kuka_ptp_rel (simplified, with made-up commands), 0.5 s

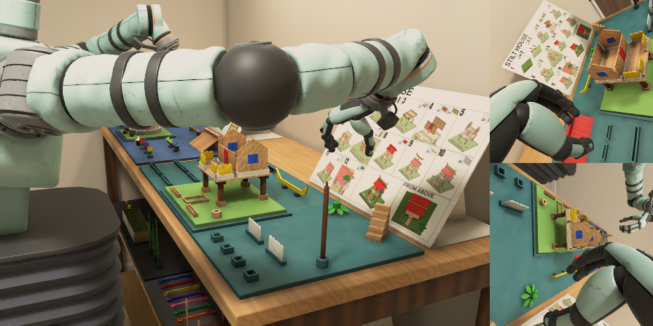R joints 84 73 -65 77 163 -90 -87, 574 -255 184, 41 26 -88, -53 85 0, 54, tips 13 6 104, 18 73 105, 3 72 105. L joints 56 82 -18 132 117 -90 53, 419 207 227, 0 -1 -100, -78 62 0, 30, tips 13 -18 105, 18 -61 105, 4 -61 106. Torso joints 202. Base. Camera 77 -902 388, 40 87 -28, 91 -41 0

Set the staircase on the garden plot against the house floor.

R: PTP_REL {A1 -4.36, A2 -6.04, A3 5.48, A4 -8.64, A5 -2.94, A6 -4.59, A7 -1.10}
R: GRIP(54.1)
L: PTP_REL {A1 -0.39, A2 -0.28, A3 -0.16, A4 -0.05, A5 -0.46, A6 0.12, A7 -0.15}
L: GRIP(30.4)
SET_torso({t1 1.8})
